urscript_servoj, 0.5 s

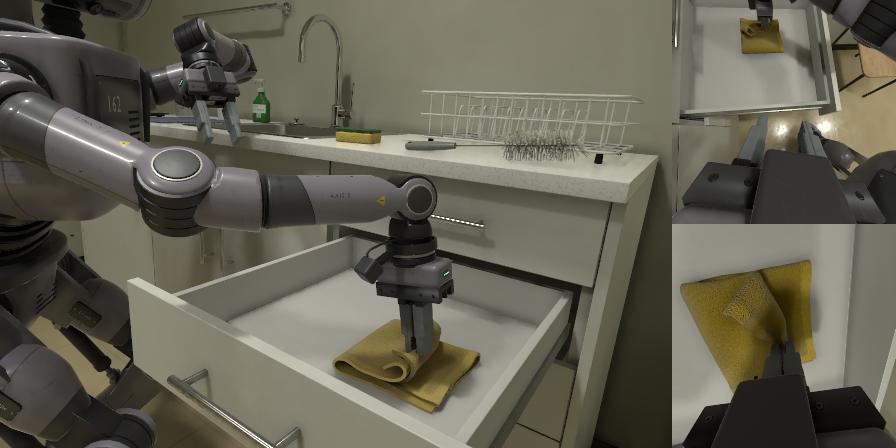R joints 68 22 -55 40 49 -84 -35, 628 -333 676, 13 -11 -98, 71 -68 17, 7. L joints 109 21 -82 123 88 -68 49, 327 -47 933, 29 -49 -82, -86 -51 0, 43. Torso joints 206. Camera 432 -877 998, 13 96 -26, 99 -12 5
servoj([1.1841, 0.3909, -0.9549, 0.7029, 0.8574, -1.4664, -0.6056]) # right
rq_move(236) # right
servoj([1.9054, 0.3647, -1.4244, 2.1465, 1.5315, -1.1901, 0.8587]) # left
rq_move(139) # left
set_torso([0.206])

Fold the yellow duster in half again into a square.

servoj([1.1835, 0.3739, -0.9578, 0.6529, 0.8472, -1.4264, -0.6253]) # right
rq_move(244) # right
